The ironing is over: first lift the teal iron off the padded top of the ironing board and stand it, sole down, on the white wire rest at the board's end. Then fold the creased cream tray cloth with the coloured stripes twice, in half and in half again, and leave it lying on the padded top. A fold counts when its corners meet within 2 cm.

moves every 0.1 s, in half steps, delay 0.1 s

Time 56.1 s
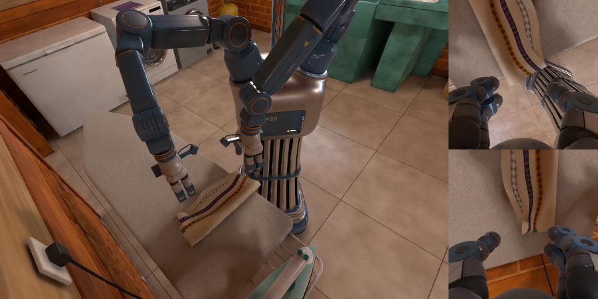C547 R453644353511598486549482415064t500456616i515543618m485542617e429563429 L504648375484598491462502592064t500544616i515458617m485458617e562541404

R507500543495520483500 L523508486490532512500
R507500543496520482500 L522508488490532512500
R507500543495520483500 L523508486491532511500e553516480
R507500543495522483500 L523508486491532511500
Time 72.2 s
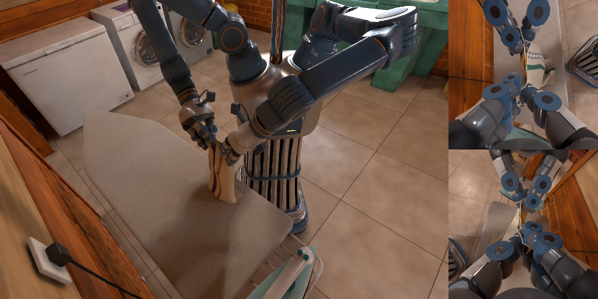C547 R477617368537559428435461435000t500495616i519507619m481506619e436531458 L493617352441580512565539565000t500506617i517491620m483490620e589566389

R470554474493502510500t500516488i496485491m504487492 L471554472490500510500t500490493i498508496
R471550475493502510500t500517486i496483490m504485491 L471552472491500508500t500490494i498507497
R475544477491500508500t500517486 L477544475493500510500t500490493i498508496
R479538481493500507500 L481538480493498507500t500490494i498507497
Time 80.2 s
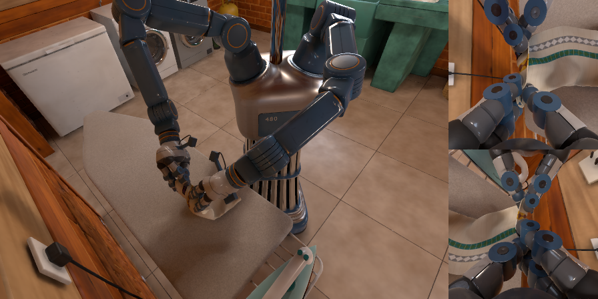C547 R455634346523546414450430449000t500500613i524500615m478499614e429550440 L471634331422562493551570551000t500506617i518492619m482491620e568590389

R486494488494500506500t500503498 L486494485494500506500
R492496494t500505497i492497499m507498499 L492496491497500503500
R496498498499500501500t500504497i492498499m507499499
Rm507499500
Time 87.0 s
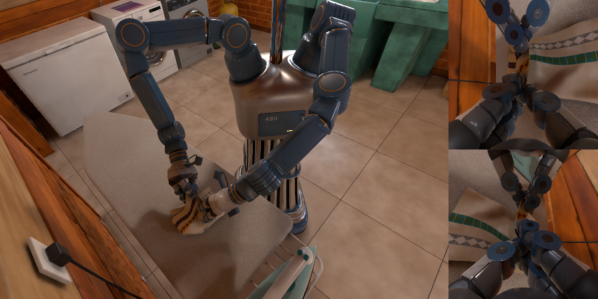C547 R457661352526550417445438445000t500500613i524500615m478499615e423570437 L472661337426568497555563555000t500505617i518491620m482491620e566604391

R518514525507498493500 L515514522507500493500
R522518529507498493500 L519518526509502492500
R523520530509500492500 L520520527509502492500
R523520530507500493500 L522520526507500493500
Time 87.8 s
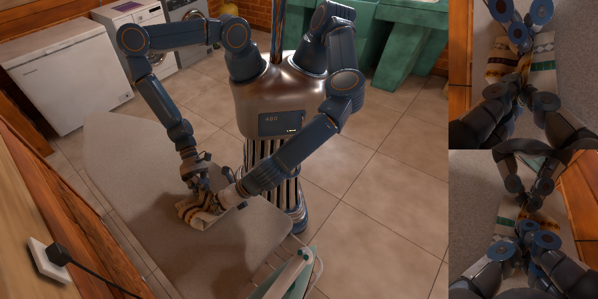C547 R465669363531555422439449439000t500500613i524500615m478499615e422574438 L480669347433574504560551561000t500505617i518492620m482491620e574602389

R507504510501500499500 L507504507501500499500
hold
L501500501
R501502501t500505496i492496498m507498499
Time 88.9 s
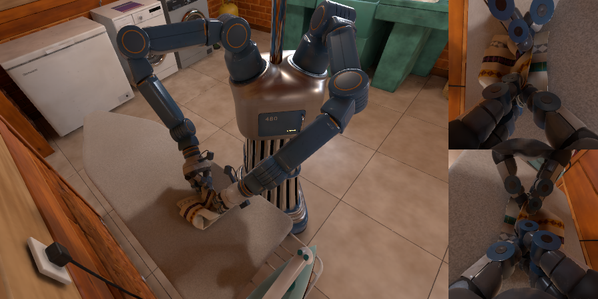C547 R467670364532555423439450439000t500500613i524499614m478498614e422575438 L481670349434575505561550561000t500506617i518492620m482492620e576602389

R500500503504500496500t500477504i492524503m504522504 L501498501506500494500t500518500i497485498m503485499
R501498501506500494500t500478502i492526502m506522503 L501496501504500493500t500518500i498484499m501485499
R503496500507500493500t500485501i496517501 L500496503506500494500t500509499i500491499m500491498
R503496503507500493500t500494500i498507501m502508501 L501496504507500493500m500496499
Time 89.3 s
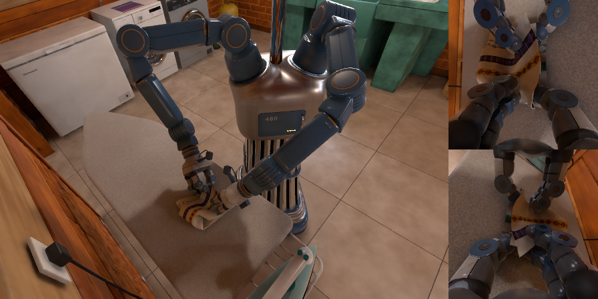C547 R467670365534557425437454437012t500481616i516516617m482515617e422574439 L482670349437577507563546563017t500521617i515481618m485482618e574601389

R503496503507500493500m501503500 L503498503507500493500t500500499i500500499m500499499
R501496501506500492500t500495500i500505500m500506500 L503496503507500493500t500505500i500495500m500495500
R503496503506500494500t500491500i501509500m500510500 L501496504506500494500t500510500i500490500m500489500
R504496504504500496500 L503496506503500494500m500490500
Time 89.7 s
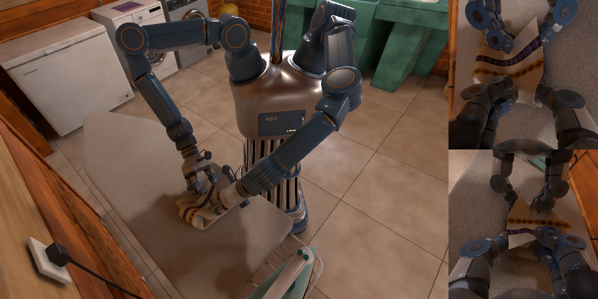C547 R468669365537559428435462435026t500475616i515524617m485523617e421574441 L482669349441580512565539565025t500525616i515477617m485477617e571600389

R506496506504500496500 L506498503504500496500
R506496506504500496500i500503500 L506496503506500494500
R503494506506500494500 L506494506506500494500
R504488507506500492500 L506488506506500494500
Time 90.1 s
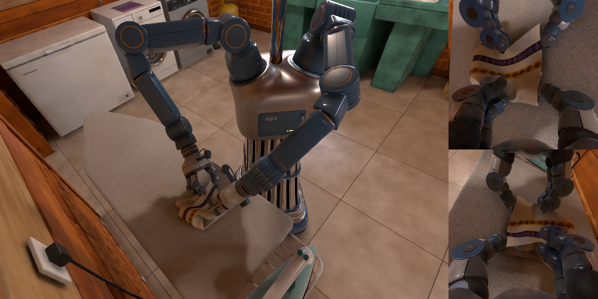C547 R469669366539561431434466433043t500467616i515532617m485532618e421574442 L483668350444581515566534567043t500534616i515468617m485468617e569599389

R504482510506500492500 L508482503507500493500
R498470513509500492500 L511468497509502492500
R490458515509498492500 L516458491509500492500
R481448518507498493500 L517446483506500492500
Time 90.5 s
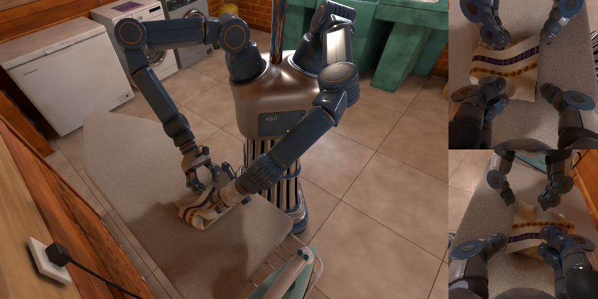C547 R469664368542562434432474432044t500466616i515532617m485533618e419573448 L485664350448583520568526568044t500534616i515468617m485468617e568596389

R474440522504500496500 L520438475503500494500
R470438523 L522438471503500497500
R471442519 L521446472
R478458515 L515458478
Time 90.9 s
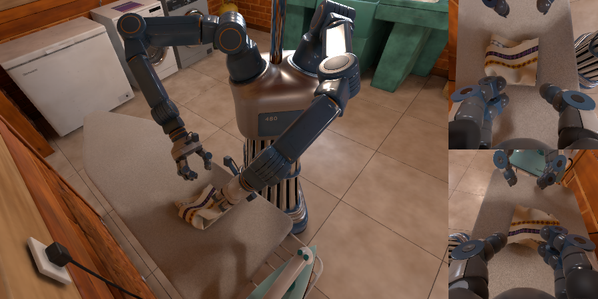C547 R463652373544563437431479431044t500466616i515532617m485533618e415576468 L490651345452585523569521569044t500534616i515468617m485468617e566589389

R486474511 L509472486
R493486504 L503486492
hold
L500500500
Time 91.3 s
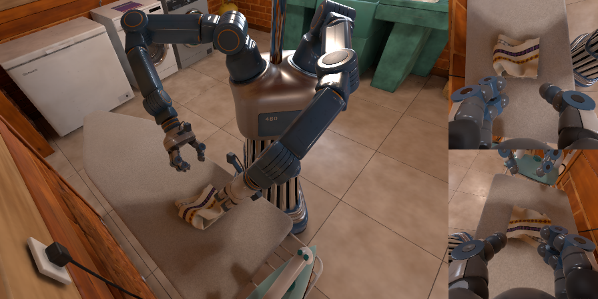C547 R460645375545563437431479430044t500466616i515532617m485533618e416577476 L492645341452585523569521569044t500534616i515468617m485468617e565587389

hold
hold
R501500501499500501500
R500500503494498506500
R500500506491496511500e501490504
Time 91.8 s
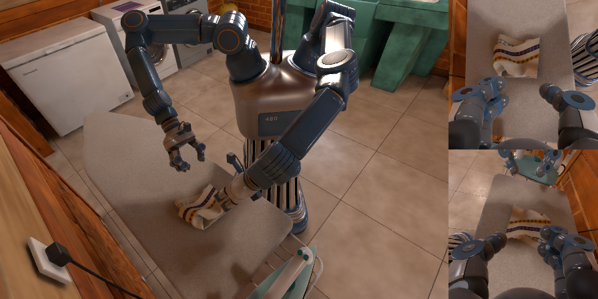C547 R460645375545563436431478431044t500466616i515532617m485533618e415577476 L492645341452585523569521569044t500534616i515468617m485468617e565587390

R501502507487494515500
R503504509482494522500
R504506510480492525500
R504502510478490526500
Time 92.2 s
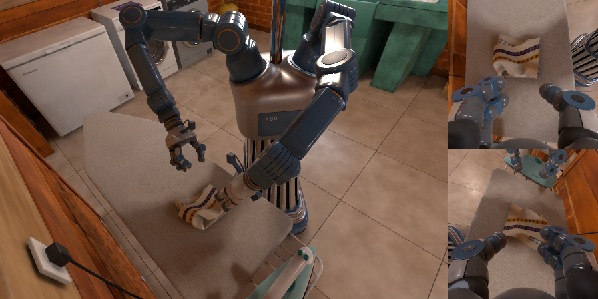C547 R460646377540561432438463431044t500466616i515532617m485533618e417568473 L492645341452585523569521569044t500534616i515468617m485468617e565587390

R498500510478490526500
R495502510478492526500
R498504513478492526500
R500504511478492526500
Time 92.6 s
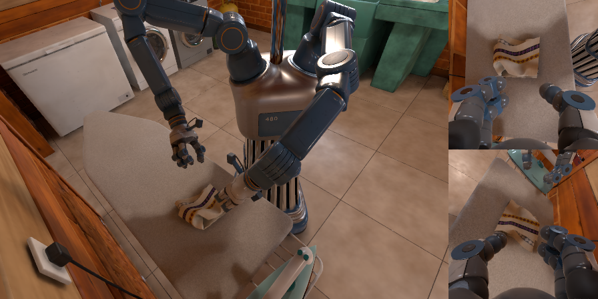C547 R460646379533556424453440435044t500466616i515532617m485533618e422553461 L492645341452585523569521569044t500534616i515468617m485468617e565587390

R501504510478492526500
R501504510478492526500
R500504511478490526500
R501504510479490528500
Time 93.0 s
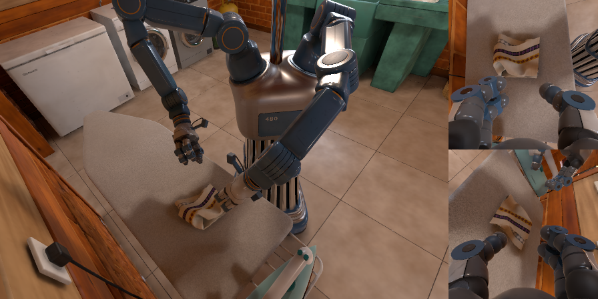C547 R460647381527549417471422445044t500466616i515532617m485533618e422555459 L492645341452585523569521569044t500534616i515468617m485468617e565587390

R501504510478492526500
R501504510478492526500
R500504511480492525500
R501506513480490525500
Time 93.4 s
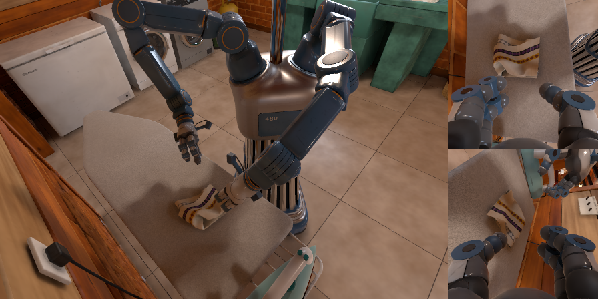C547 R460648383524540411492410458044t500466616i515532617m485533618e420560459 L492645341452585523569521569044t500534616i515468617m485468617e565587390

R501510513478490526500
R501512513478492526500
R500514514478492526500
R501514516478490526500
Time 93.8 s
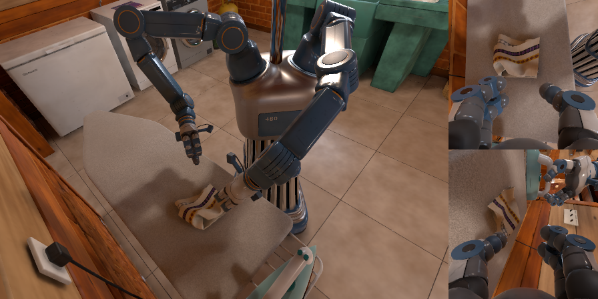C547 R460651386523529407513405473044t500466616i515532617m485533618e417568460 L492645341452585523569521569044t500534616i515468617m485468617e565587389

R501516516478490526500
R500516514478492526500
R500516514478492526500
R501514516478490526500
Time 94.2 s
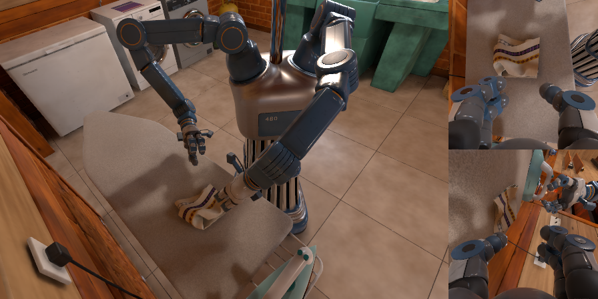C547 R460654389525518405535407491044t500466616i515532617m485533618e416577463 L492645341452585523569521569044t500534616i515468617m485468617e565587389

R501516516480490525500e497538517
R501514513481492524500e498536516
R500510511483494519500
R500508508488496514500
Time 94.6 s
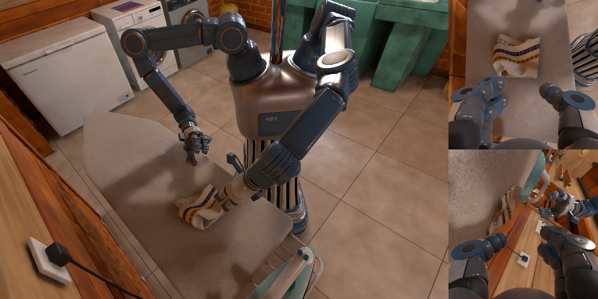C547 R460658392529508405552415509044t500466616i515532617m485533618e415585466 L492645341452585523569521569044t500534616i515468617m485468617e565587389

R500506506493496510500
hold
R501500501499500501500
hold
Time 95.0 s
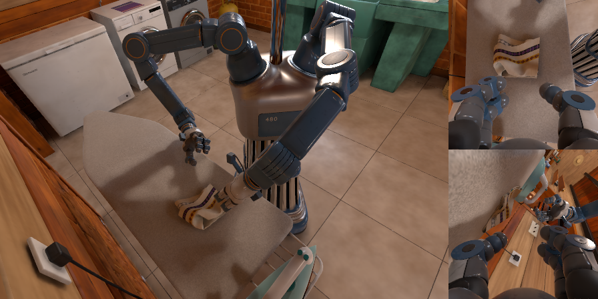C547 R460659394532504405558420516044t500466616i515532617m485533618e415588466 L492645341452585523569521569044t500534616i515468617m485468617e565587389

R500500500
hold
L496500501496500501500
L489500503491498503500
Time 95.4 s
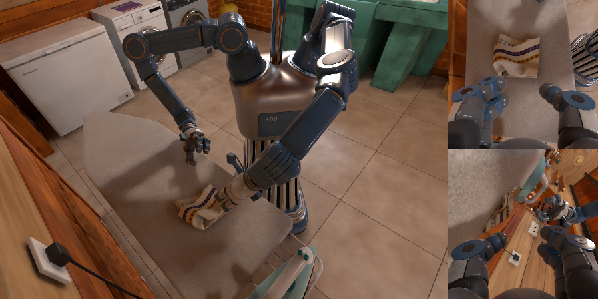C547 R460659393531504405559421516044t500466616i515532617m485533618e415588466 L492645341452585522569521569044t500534616i515468617m485468617e565587389

L479502504487496504500
L466504505480494505500e520488495
L456506506473492506500e521484496
L450506509469490508500e514478498
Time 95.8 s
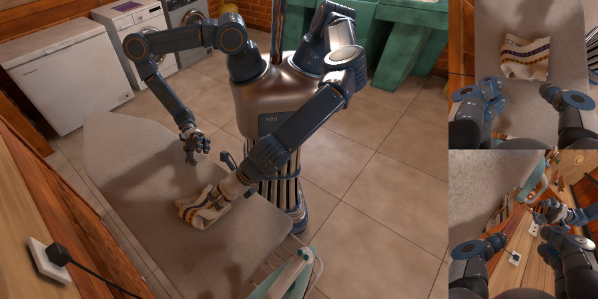C547 R460659393531504405559421516044t500466616i515532617m485533618e415588466 L486646342449585510566532568044t500534616i515468617m485468617e569585389

L447506508467490509500
L446506510467490509500
L445506508467490509500
L445508508467490509500
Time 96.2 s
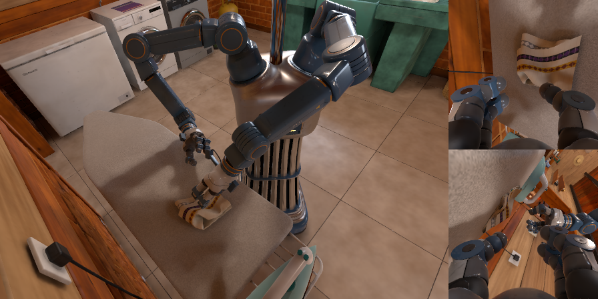C547 R460659393531504405559421516044t500466616i515532617m485533618e415588466 L474647344443581485558552562044t500534616i515468617m485468617e568579389

L449510507469492508500
L450512506471492508500e407450544
L453516503479494506500
L459522500487496504500e391486565
